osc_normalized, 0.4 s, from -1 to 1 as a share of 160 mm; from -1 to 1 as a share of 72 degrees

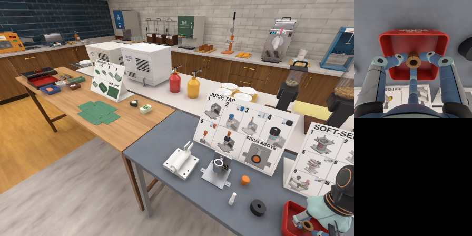R 474 79 43, 0 0 -100, 36 93 0, 30, tips 0 -21 146, 20 12 146, -20 13 147. Base. Camera 39 270 622, 58 56 -59, 69 -72 0

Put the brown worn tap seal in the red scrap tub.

[0.008, -0.036, 0.157, 0.000, 0.000, 0.000, 0.26, 0.000, -0.087, 0.004, 0.067, 0.033, 0.005, -0.071, 0.034, -0.001, 0.000, 0.000, 0.000]
